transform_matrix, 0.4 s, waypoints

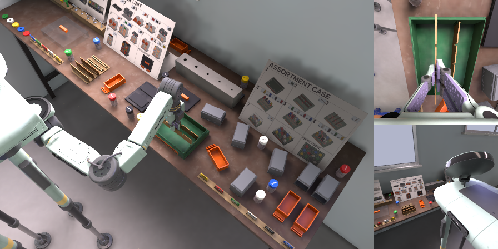R 612 -299 76, 0 0 -100, 100 1 0, 2. Base. Camera 127 -807 1143, 41 37 -83, 67 -74 0
matrix: -0.007 1.000 0.001 0.612 1.000 0.007 -0.001 -0.299 -0.001 0.001 -1.000 0.076; gripper: 0.002
base: 0.000 0.000 0.000

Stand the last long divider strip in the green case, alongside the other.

matrix: -0.007 1.000 0.002 0.611 1.000 0.007 -0.001 -0.298 -0.001 0.002 -1.000 0.064; gripper: 0.000
